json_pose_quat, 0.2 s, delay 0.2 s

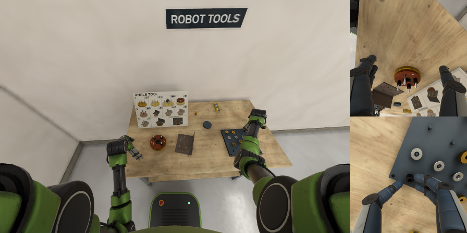R 612 -575 53, 0 1 -100, -58 81 0, 24, tips 0 -21 145, 12 20 147, -12 20 146. L 427 261 98, 13 -22 -97, 86 50 0, 126, tips 0 75 145, 12 -74 147, -12 -74 147. Base. Head 0 52. Camera 109 -1 846, 62 0 -79, 0 -100 0
{"right": {"position": [0.612, -0.575, 0.053], "rotation": [0.001, -0.306, 0.952, 0.003], "gripper": 0.024, "thumb": [0.000, -0.021, 0.145], "index": [0.012, 0.020, 0.147], "middle": [-0.012, 0.020, 0.146]}, "left": {"position": [0.427, 0.261, 0.098], "rotation": [0.114, 0.494, 0.860, -0.064], "gripper": 0.126, "thumb": [0.000, 0.075, 0.145], "index": [0.012, -0.074, 0.147], "middle": [-0.012, -0.074, 0.147]}, "base": [0.000, 0.000, 0.000], "head": [0.001, 0.901]}

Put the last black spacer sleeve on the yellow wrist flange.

{"right": {"position": [0.613, -0.575, 0.036], "rotation": [-0.001, -0.306, 0.952, -0.001]}, "left": {"rotation": [0.114, 0.494, 0.860, -0.065]}, "head": [-0.001, 0.901]}
